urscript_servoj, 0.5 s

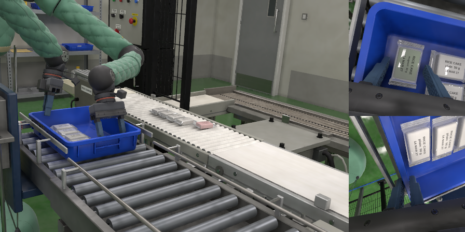R joints 101 -5 -129 110 -100 69 29, 547 140 74, 23 -29 -93, 97 0 24, 12. L joints 40 45 -56 103 37 -73 47, 810 263 36, 44 -2 -90, -3 -100 1, 67. Torso joints 778. Camera 1888 -350 481, -75 60 -28, 61 79 6
servoj([1.7628, -0.0925, -2.2602, 1.9217, -1.7415, 1.2081, 0.4984]) # right
rq_move(227) # right
servoj([0.6963, 0.7864, -0.9716, 1.7982, 0.6535, -1.2785, 0.8281]) # left
rq_move(100) # left
set_torso([0.778])

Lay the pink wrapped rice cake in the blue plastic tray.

servoj([1.7619, -0.0919, -2.2633, 1.9240, -1.7492, 1.2077, 0.5060]) # right
rq_move(255) # right
servoj([0.7144, 0.7948, -0.9635, 1.8232, 0.6728, -1.3092, 0.8299]) # left
rq_move(109) # left
